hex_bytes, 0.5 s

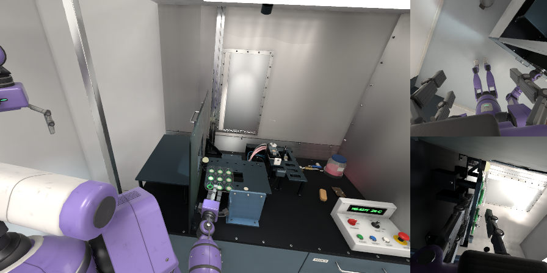R 89 755 760, 21 0 98, 0 -100 0, 34. L -549 307 504, 0 100 0, 78 0 63, 128. Camera 891, 2 48 88, 100 -5 0

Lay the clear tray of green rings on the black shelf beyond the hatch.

807802848800801800F1F8018008008008007FF000
